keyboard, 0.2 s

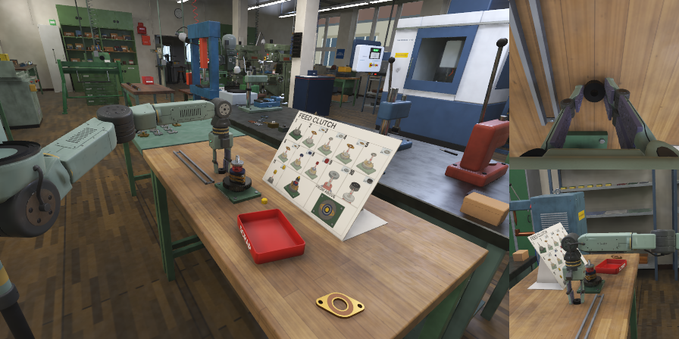R -122 423 993, 0 100 0, 84 0 54, 34. Base. Camera 1304, 1 39 92, 100 -4 0

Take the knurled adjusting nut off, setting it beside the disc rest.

> z22
